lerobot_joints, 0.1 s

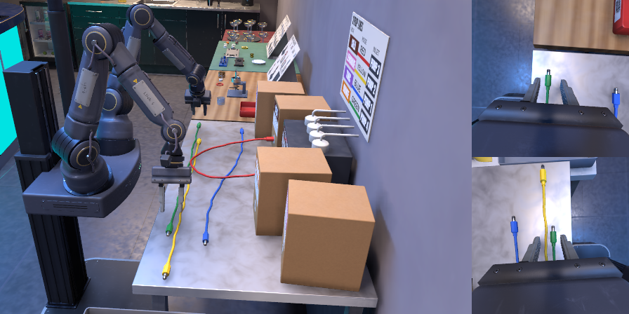R joints -50 31 -62 122 -29 39 103, 372 -325 79, 2 -43 -90, -100 -5 0, 41. L joints -10 16 -35 117 -51 41 103, 362 446 79, 1 42 -91, 100 -2 0, 41. Torso joints 530. Base. Camera 580 -1331 779, -2 89 -46, 100 4 4
{"right_j1.pos": -49.9, "right_j2.pos": 30.7, "right_j3.pos": -61.6, "right_j4.pos": 121.7, "right_j5.pos": -29.4, "right_j6.pos": 39.0, "right_j7.pos": 102.9, "right_grip.pos": 37, "left_j1.pos": -9.5, "left_j2.pos": 16.2, "left_j3.pos": -35.2, "left_j4.pos": 116.6, "left_j5.pos": -51.3, "left_j6.pos": 41.4, "left_j7.pos": 102.8, "left_grip.pos": 37, "t1.pos": 530.4, "forward.pos": 0.0, "left.pos": 0.0, "turn_left.pos": 0.0}

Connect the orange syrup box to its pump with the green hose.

{"right_j1.pos": -49.7, "right_j2.pos": 30.3, "right_j3.pos": -62.6, "right_j4.pos": 122.4, "right_j5.pos": -29.4, "right_j6.pos": 38.7, "right_j7.pos": 103.5, "right_grip.pos": 37, "left_j1.pos": -9.2, "left_j2.pos": 16.1, "left_j3.pos": -35.7, "left_j4.pos": 116.8, "left_j5.pos": -51.3, "left_j6.pos": 41.6, "left_j7.pos": 103.5, "left_grip.pos": 37, "t1.pos": 530.4, "forward.pos": 0.0, "left.pos": 0.0, "turn_left.pos": 0.0}
